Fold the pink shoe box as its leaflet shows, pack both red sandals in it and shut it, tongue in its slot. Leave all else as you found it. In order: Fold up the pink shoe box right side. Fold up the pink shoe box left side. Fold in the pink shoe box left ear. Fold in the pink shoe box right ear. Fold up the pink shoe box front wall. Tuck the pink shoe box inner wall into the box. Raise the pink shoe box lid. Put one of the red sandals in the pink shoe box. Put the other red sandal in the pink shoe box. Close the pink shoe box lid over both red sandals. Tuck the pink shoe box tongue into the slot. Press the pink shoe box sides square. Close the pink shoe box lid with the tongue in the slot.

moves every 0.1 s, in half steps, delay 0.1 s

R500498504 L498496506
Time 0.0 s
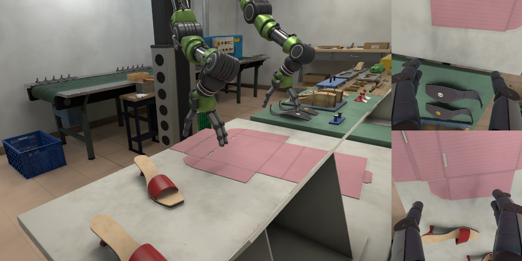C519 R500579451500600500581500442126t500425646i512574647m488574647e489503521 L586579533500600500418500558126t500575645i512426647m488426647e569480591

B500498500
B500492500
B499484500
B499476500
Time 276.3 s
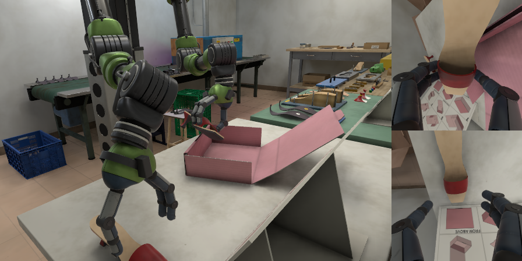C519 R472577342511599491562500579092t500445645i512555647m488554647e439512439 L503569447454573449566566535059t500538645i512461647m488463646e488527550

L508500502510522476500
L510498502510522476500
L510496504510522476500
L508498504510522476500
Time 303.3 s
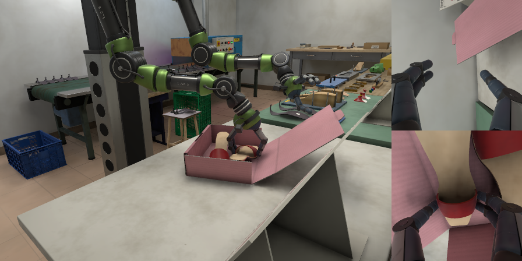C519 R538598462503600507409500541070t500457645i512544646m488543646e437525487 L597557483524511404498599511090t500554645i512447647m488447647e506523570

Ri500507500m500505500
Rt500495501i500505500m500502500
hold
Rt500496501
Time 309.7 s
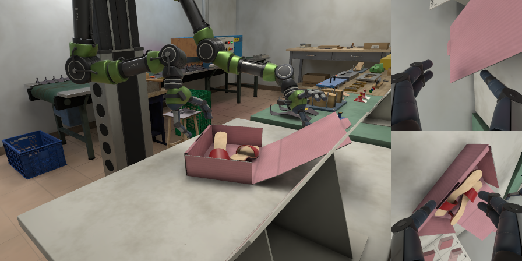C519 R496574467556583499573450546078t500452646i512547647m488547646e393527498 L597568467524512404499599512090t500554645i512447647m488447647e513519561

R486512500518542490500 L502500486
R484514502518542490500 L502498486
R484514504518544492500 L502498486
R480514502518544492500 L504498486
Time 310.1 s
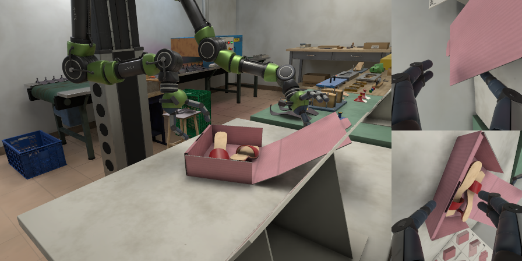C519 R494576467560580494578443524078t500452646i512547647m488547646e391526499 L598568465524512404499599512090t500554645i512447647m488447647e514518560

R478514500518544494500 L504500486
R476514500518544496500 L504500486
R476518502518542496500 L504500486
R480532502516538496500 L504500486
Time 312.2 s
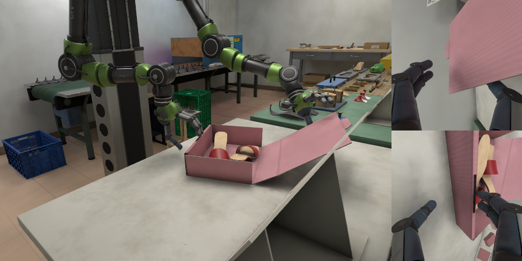C519 R488587467559578481575438476078t500452646i512547647m488547646e387525502 L599568459524512404499599512090t500554645i512447647m488447647e518515556

R502508502
R500508502
hold
Ri500499500m500499500
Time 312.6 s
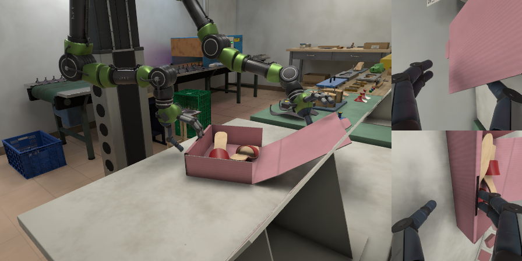C519 R488588467559578481575438476079t500452646i512548647m488548646e388525502 L599568459524512404499599512090t500554645i512447647m488447647e518515556

hold
hold
R498506502i500497501m500497501
R496508502 L498496502
R496508502 L494490504
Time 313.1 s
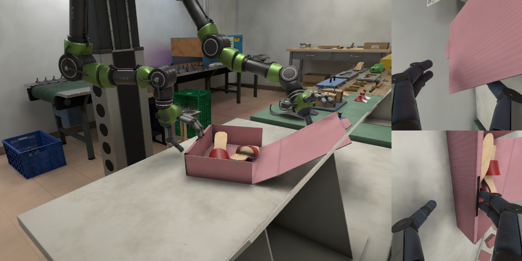C519 R489589467560578481574437476080t500452646i512550647m488549647e387525502 L599568460524512404499599512090t500554645i512447647m488447647e518515556

Ri500495500 L488482506
Ri500494500m500494500 L482470506500502500500
Ri500493500 L476462508500504500500
Ri500493500m500493500 L474456508500506500500
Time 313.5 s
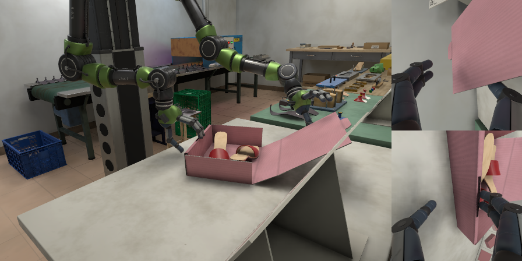C519 R489589467560578480574437476081t500452646i512550647m488550647e387525502 L597564460523512403499599512090t500554645i512447647m488447647e515517558

Ri500492500 L470456510500508502500
Rm500492500 L468454510500508502500
Ri500492500 L466454512500510502500
Ri500492500 L464454512498512502500
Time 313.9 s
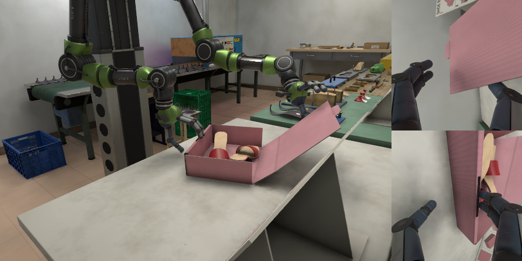C519 R489589467560578480574437476080t500452646i512549646m488549646e387525502 L592558462520512403498599512090t500554645i512447647m488447647e511519560

Ri500491500m500492500 L464456512496512502500
L464456514496514504500
Rm500491501 L462458516494514506500
Ri500491501 L462460518494516508500
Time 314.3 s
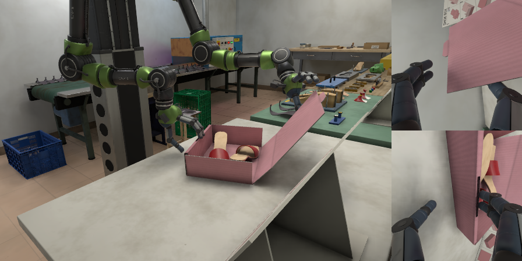C519 R489589467560578480574437476079t500452646i512548646m488548646e387525502 L585550464511511401497599511090t500554645i512447647m488447647e507522564

L458464518494518508500
Ri500490501 L454466520494520510500
Ri500490500m500491500 L452468522492520510500
Rm500491500 L450472522492522510500
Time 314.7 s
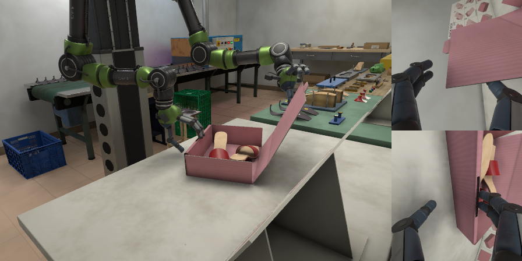C519 R489589467560578480574437476079t500452646i512548647m488548647e387525502 L579545467502508400493599508090t500554645i512447647m488447647e505522565

L450478522492522510500t500499500
Ri500490500m500491500 L450484520494524508500
L452486518494526508500
Rm500491500 L448490516496528504500
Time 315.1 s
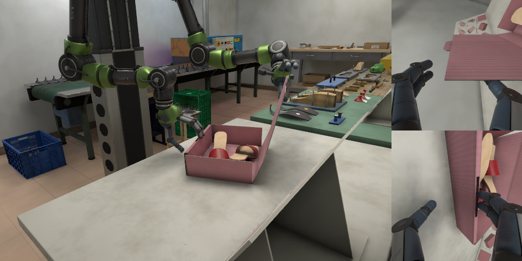C519 R489589467560577480574437476078t500452646i512547646m488547647e387525502 L570541471489504401488599505089t500554645i512447647m488447647e504523567

L444494516498528500500
Rm500491500 L440500516500528494500
L438504516500530490500
L440512512500530486500t500501500
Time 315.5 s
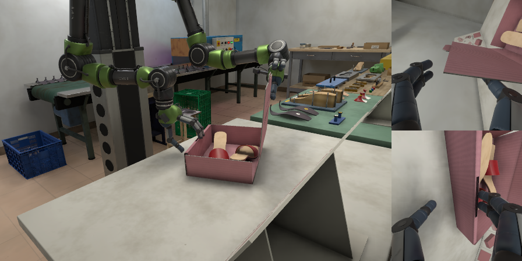C519 R489589467560578480574437476078t500452646i512547646m488547646e387525502 L560541474471503404491599506089t500553645i512447647m488447647e502524568

L444516510502530484500
L456520506502532484500
L468520504502530484500
L480514502502522488500
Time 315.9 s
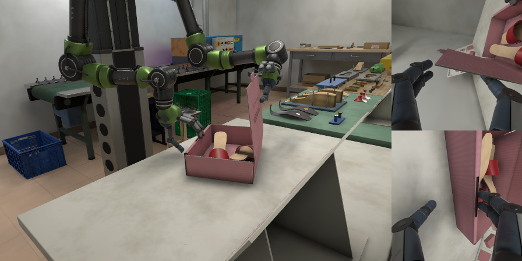C519 R489589467560578480574437476078t500452646i512547646m488547646e387525502 L551544475454508411501600508089t500554646i512447647m488447647e503524567

hold
hold
hold
Lt500502500
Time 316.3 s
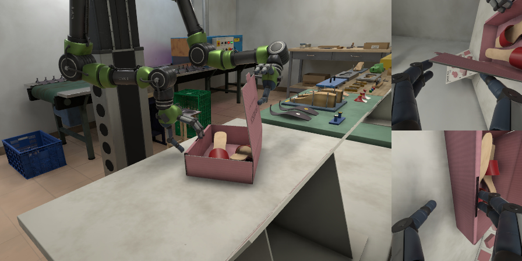C519 R489589467560578480574437476078t500452646i512547646m488547646e387525502 L550545475450510414505600508089t500554646i512447647m488447647e503523567

L498500500
hold
hold
hold
L502490504498488506500
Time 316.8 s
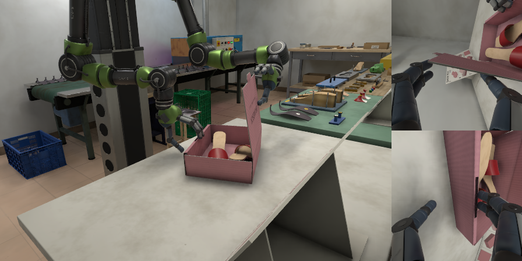C519 R489589467560578480574437476077t500452646i512546646m488546646e387525502 L550545475450510414505600508090t500555646i512447647m488447647e503523567

Ri500493501m500493501 L506482506498478512500
L520476504498470516500
L532476496498468518500t500499500
Ri500501500m500501500 L548480490498468516500
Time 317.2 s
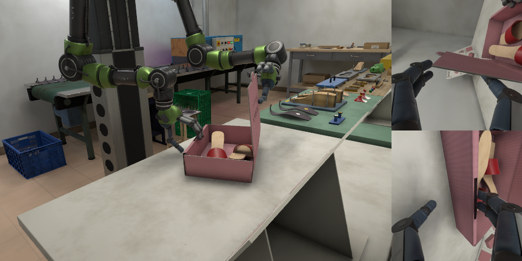C519 R488590467559578481574438476073t500452646i512542647m488542647e387525502 L552543475459507409499600508091t500556645i512447647m488447647e501524569

Ri500506499m500506499 L556486486498470514500
Ri500507499 L558492486498470510500t500499500
R500498500m500505500 L556496486500472506500
R500490502 L550502488502472502500t500499500
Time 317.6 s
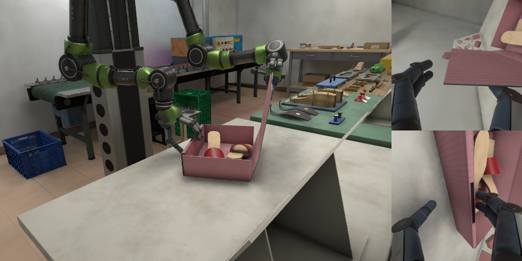C519 R488590467559578481575438476075t500452646i512544647m488545647e388525502 L561540473475503403489599506090t500555645i512447647m488447647e502524569

R498482502500498500500m500501500 L546506488504476498500t500499500
R490482504 L530506492502482498500
R482490506
R484500504
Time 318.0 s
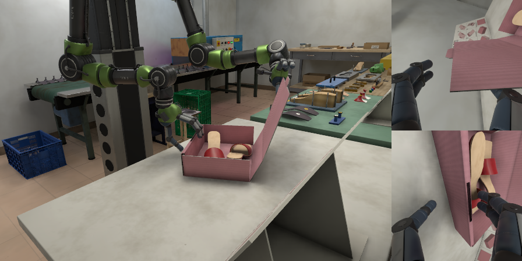C519 R488588467559579481575438476078t500452646i512547646m488547647e387525502 L570541471489504401488599505090t500554645i512447647m488447647e503524568

R490506504 L498498500
R494508502
R494508502
R496506502
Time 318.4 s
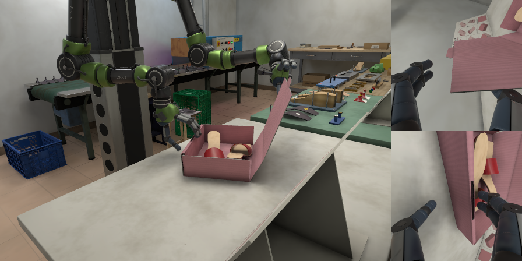C519 R486588468559579481575438477078t500452646i512547646m488547647e386524503 L570541471491504400488599505090t500554645i512447647m488447647e503524568

R496506502
hold
hold
hold
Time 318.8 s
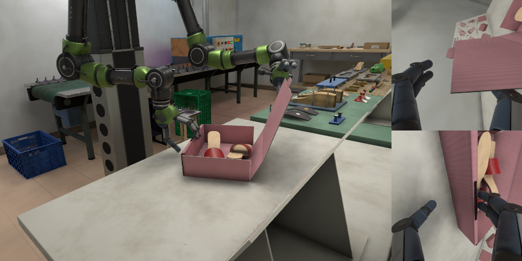C519 R486589468559579481575438477078t500452646i512547646m488547647e385524503 L570541471491504401488599505090t500554645i512447647m488447647e503524568

R496490496500492500500
R492480494500486500500
R480480496
R472488502
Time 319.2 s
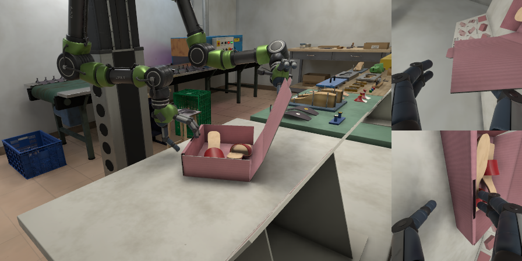C519 R485588467560579484576438480078t500452646i512547646m488547647e385524503 L570541471491504401488599505090t500554645i512447647m488447647e503524568

R474502504500498500500
R482508504
R490512502 Lt500499501
R496512500
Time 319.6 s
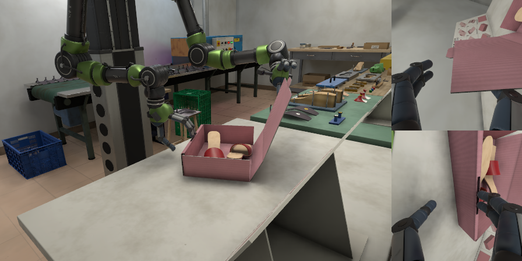C519 R481588468560579485576438481078t500452646i512547646m488547647e382523506 L570541471491504401488599505090t500554645i512447647m488447647e503524568

R498510498
R498508500
hold
R498506500 Lt500501499
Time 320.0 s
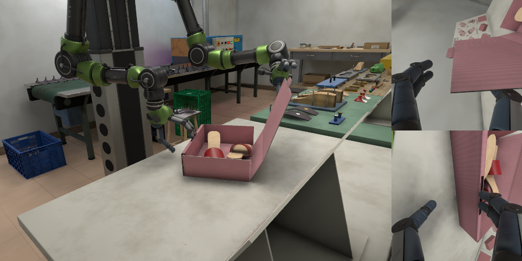C519 R481589467561578485576438482080t500452646i512549646m488549646e382523506 L570541471491504401488599505089t500553646i512447647m488447647e503524568

Ri500498501
Ri500497501
Rm500496501
Ri500496501
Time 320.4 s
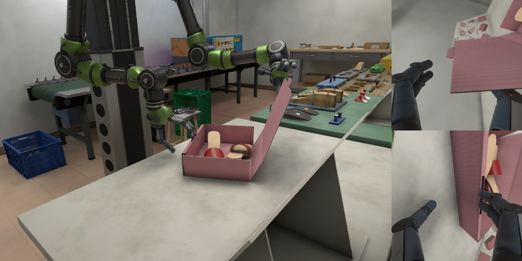C519 R481589467561578485576437482080t500452646i512550646m488549646e382523506 L570541471491504400488599505090t500554645i512447647m488447647e503524568

Ri500495501
Rm500495500
R500508500i500494500
Rm500494500 L494502504500494500500
Ri500494500 L486506510502482500500
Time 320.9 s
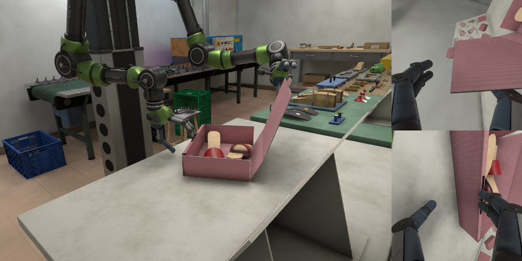C519 R481589467561578485576437482079t500452646i512549647m488548646e382523506 L570541471491504400488599505090t500554645i512447647m488447647e502524568

L472504516500482502500
L460496520498492502500
Ri500494501m500495501 L454490520496506502500
Rm500494501 L452490520496516502500
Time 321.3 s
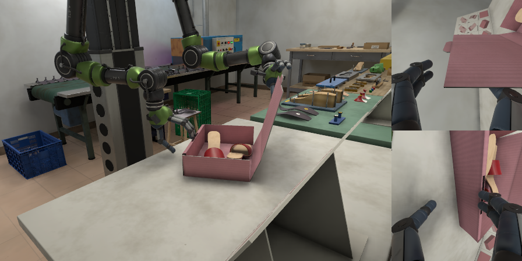C519 R481589467561578485575437482079t500452646i512548646m488548646e382523506 L565541474497503400487599504090t500554645i512447647m488447647e495526572

L450494520498520500500
Ri500494500 L448498518498522498500
L444504516500526494500
Rm500496500 L442508516500528490500
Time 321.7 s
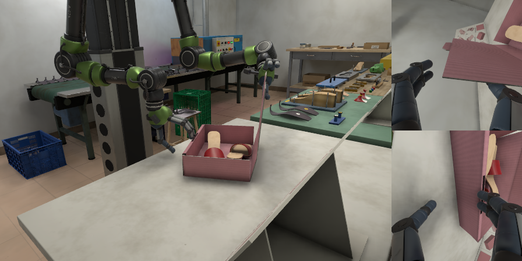C519 R481589467561577485575437482077t500452646i512546647m488546647e382523506 L557541476487503401488599504090t500554645i512447647m488447647e493527574

L442510514502530488500
Ri500496500 L446514512502532484500t500500501
L456518508504532482500
Rm500497500 L466522506504532482500
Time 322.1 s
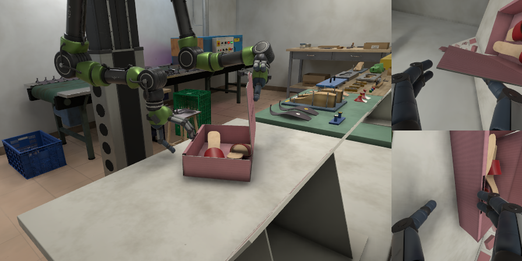C519 R481589467561577485575437482077t500452646i512546647m488546646e382523506 L547543479470505405497600506089t500554646i512447647m488447647e491527575

L476522502504532482500
Ri500497501 L482522500504532482500
Rm500497501 L484524496504534480500t500501499
L486528494506534478500
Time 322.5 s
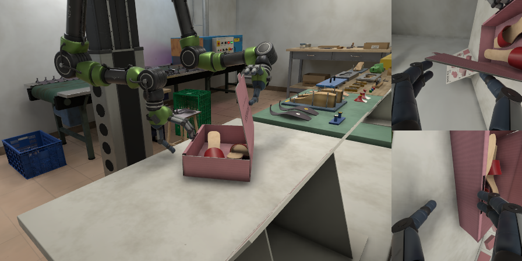C519 R481589467561578485575437482077t500452646i512546647m488547646e382523506 L542547479452512413511599508089t500553646i512447647m488447647e495526572

Ri500497500m500497501 L486530490508534476500t500502499
L488530488508534474500
L488530486510534472500
L492530484510534470500
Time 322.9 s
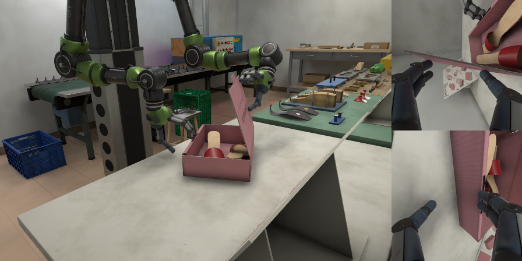C519 R481589467561578485575437482077t500452646i512546647m488547647e382523506 L540553478438524426527596508090t500554645i512447646m488447647e499524567

Rm500498500 L496524486508526474500
L498514492506516484500
Lt500499500
Rm500498501 Li500502500
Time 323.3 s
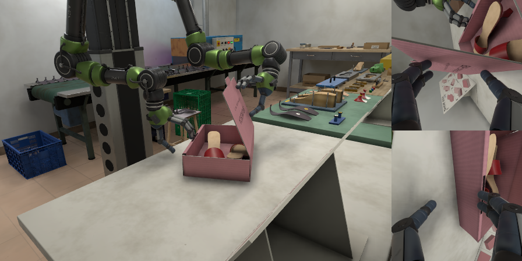C519 R481589467561578485575437482078t500452646i512547646m488547646e382523506 L539556476433534434538592508091t500555645i512446646m488447647e502523564

Ri500498501
Li500503501
L500500500500502498500t500504500i500498501m500496500
L500508494502508494500t500513500i500488501m500488500
L500516488504516488500t500520500i500477499m500480500
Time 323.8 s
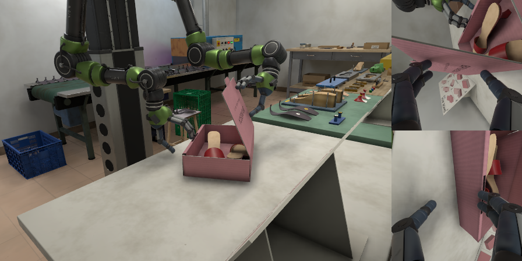C519 R481589467561578485575437482078t500452646i512547647m488547647e382523506 L539556476432535435539592508094t500556645i512445647m488445647e502523563

L498520484506522484500i500477498
L496522484508524482500t500509500i500483497
L496520484510524482500
Ri500498500 L496520482510524482500
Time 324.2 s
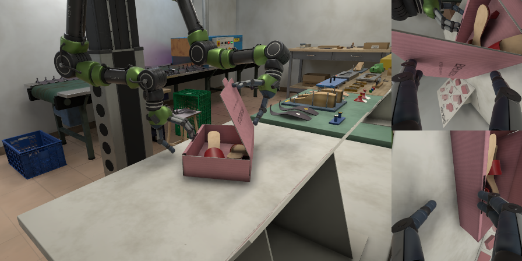C519 R481589467561578485575437482078t500452646i512547647m488547647e382523506 L539560473428544447549587506126t500575645i512417644m488426647e506521558

L496518482510522484500i500503501
L496518480510520484500i500504501
L496520482510520486500i500504501
Rm500498500 L498522482508518486500i500503499
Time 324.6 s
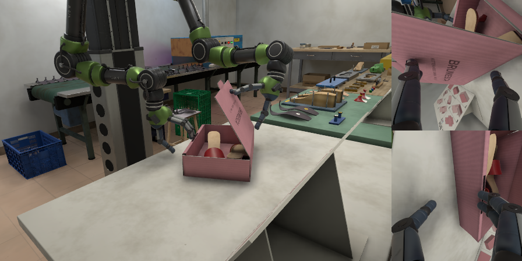C519 R481589467561578485575437482078t500452646i512547647m488547647e382523506 L539563471426552458556583505126t500575646i512421646m488426647e508518554

L500522482508518488500
L502522482508516488500i500501497
L502518484510516488500i500502498
L500516484510516486500i500503499
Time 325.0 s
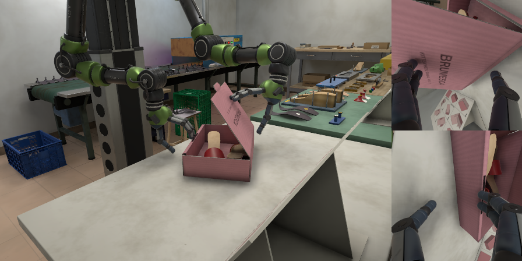C519 R481590467561578485575437482078t500452646i512547646m488547646e382523506 L539567468425558468561579502126t500575646i512421643m488426647e510515548

L498512484510516486500i500505501
L494510484508516486500i500505502
L490508484508516484500i500505503
Rm500498501 L486508484508516484500i500506504
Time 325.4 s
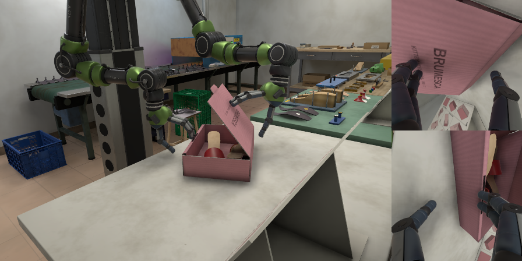C519 R481590467561578485575437482078t500452646i512547646m488547646e382523506 L539569465427565479567575500126t500575646i512423643m488426647e512512543

L482506484508516482500i500506504
L482506484508516482500i500506504
L478508484506518480500
L478510486506518480500
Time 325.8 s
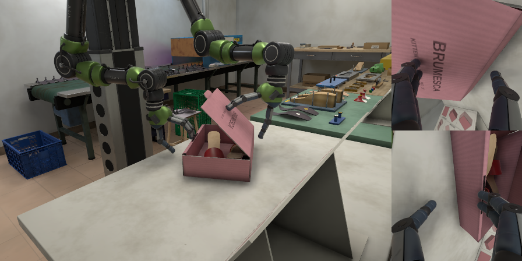C519 R481590467561578485575437482078t500452646i512547646m488547647e382523506 L536571463433574491574567496126t500575646i512427647m488426647e510510538

L476512486506518478500
L478512486506516478500
L484508490504512484500i500502501
L490504496i500501501
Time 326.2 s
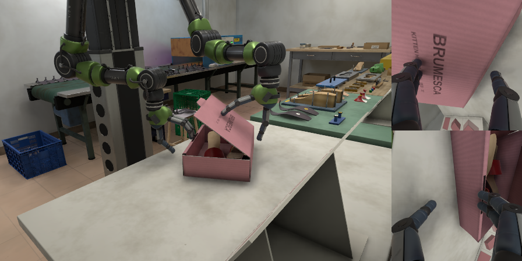C519 R481590467561578485575437482078t500452646i512547646m488547647e382523506 L533573460442581500581558490126t500575646i512428647m488426647e506510535

hold
hold
Li500499500
hold
L496500498500502496500i500498499
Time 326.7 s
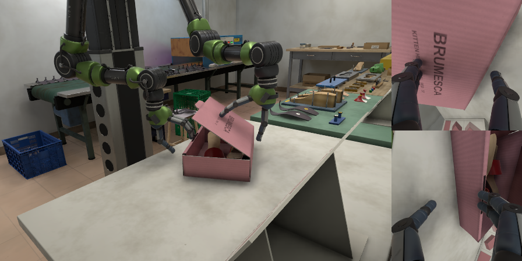C519 R481590467561578485575437482078t500452646i512547647m488547647e382523506 L532573460442582500581557490126t500575646i512428648m488426647e506510535

L488502494500506488500
L482504492500510482500
L480504492502512478500i500498499
Ri500498501 L480506492502512478500
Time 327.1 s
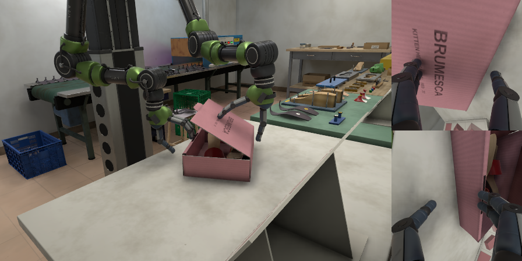C519 R481590467561578485575437482078t500452646i512547647m488547647e382522506 L531574459448585503584552487126t500575646i512427647m488426647e504511535

L482506492502512480500i500498499
R498502502 L484510494502510480500
R494498502 L486512498500508482500
R484492506 L488510500500504486500
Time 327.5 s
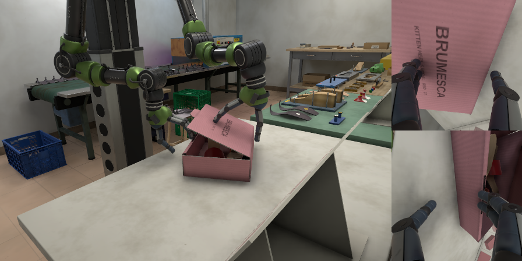C519 R481589467561578485576437482078t500452646i512547647m488547647e382522506 L528575458460591508589541481126t500575646i512425646m488426647e499513535

R472486508m500497500
R462482512i500498500 L494502502498500492500
R458478512 L494506502498502490500
R464476510i500501500m500501500 L492508504498502486500i500501500m500501500
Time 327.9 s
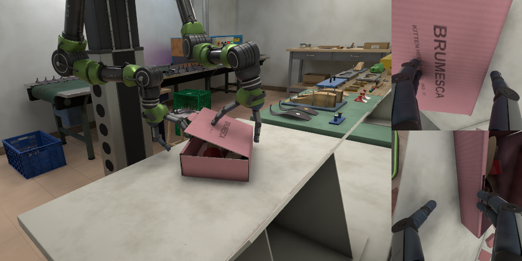C519 R475587469560579485576438481076t500452646i512545647m488545647e377520509 L527576458464593507591536480126t500575646i512425646m488425646e497514537

R472474508i500502500m500502500 L492510504498502486500
R484474506 L492510504498502486500i500501500
R492474504i500501499 L494510504498502486500
R498476502 L494508504498502486500i500501501
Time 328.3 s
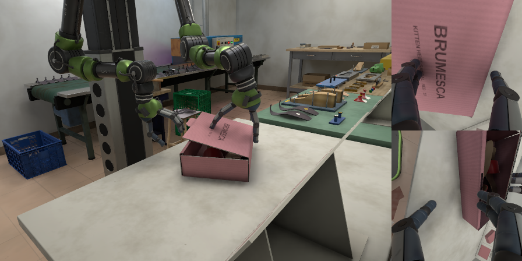C519 R472583469560579485576438481077t500452646i512547647m488546647e374519511 L526578458471595507593530478126t500575646i512425646m488426646e495515538

R504480500 L494504502496502488500
R510484500 L494502502498502490500
R516488498
R520494498 Li500501500
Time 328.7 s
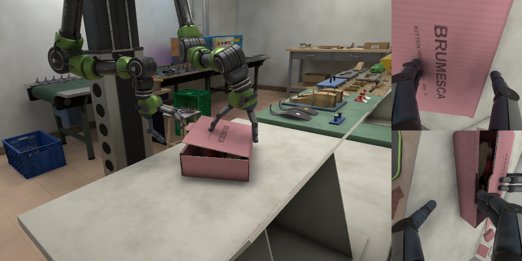C519 R473580469560579485576438481078t500452646i512547646m488547647e375519511 L526579458478597506595523477126t500575646i512426647m488426646e492517540

R522502498
R518506500
R510506502
hold
